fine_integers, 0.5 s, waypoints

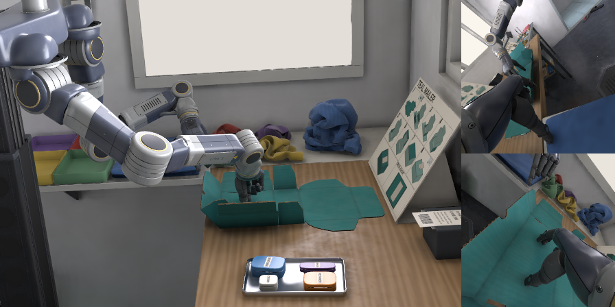R 509 -17 17, 1 2 -100, -1 100 2, 87, tips 13 -2 125, 24 98 125, 5 101 126, -10 40 66, -21 39 60. L 366 221 49, 15 -17 -97, -18 96 -20, 78, tips 11 18 120, 15 -106 124, 6 -44 74, -10 -40 66, -22 -39 60. Base. Camera 538 -1770 810, -3 94 -34, 100 1 -6
50911,-1730,1674,-200,31278,242,8680,1343,-247,12482,2385,9815,12520,507,10051,12571,-968,3993,6563,-2140,3920,5974,36560,22069,4876,-2979,29799,-2860,7757,1146,1790,12018,1522,-10561,12363,623,-4372,7411,-986,-4026,6595,-2151,-3921,5968,0,0,0

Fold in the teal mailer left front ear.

51392,-1417,1332,-175,31339,104,8423,1348,258,12480,2329,9850,12503,520,10417,12586,-972,4009,6562,-2121,3920,5975,37881,22385,4139,-3187,29922,-2009,6071,1714,144,12550,1522,-10261,12463,624,-4373,7419,-991,-4028,6603,-2129,-3922,5973,-3,-10,8
